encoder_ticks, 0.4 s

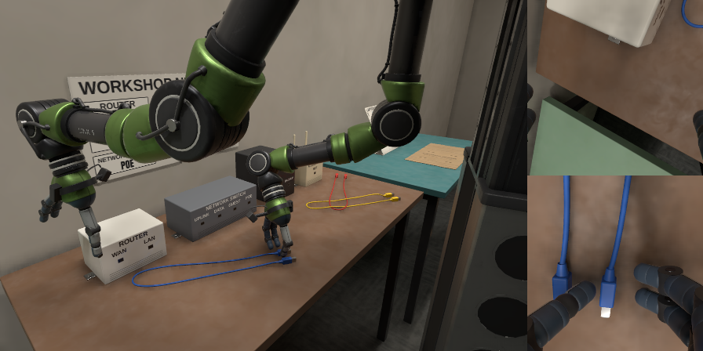R joints -10 -7 80 27 -104 46, 323 -133 22, -4 -3 -100, 81 -59 -1, 31, tips 0 -25 145, 12 24 147, -12 24 147. L joints 0 27 64 0 -111 0, 640 222 175, 34 0 -94, -94 0 -34, 126, tips 0 75 145, 12 -74 147, -12 -74 147. Torso joints 816. Base. Camera 27 560 514, 42 -84 -35, -90 -44 0
1937,1973,2954,2357,868,2571,31,0,-25,145,12,24,147,-12,24,147,2050,2357,2776,2049,784,2046,126,0,75,145,12,-74,147,-12,-74,147,816,0,0,2048

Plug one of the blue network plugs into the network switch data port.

1946,1976,2953,2353,863,2565,31,0,-25,145,12,23,146,-12,23,146,2050,2357,2776,2049,784,2046,126,0,75,145,12,-74,147,-12,-74,147,816,0,0,2048
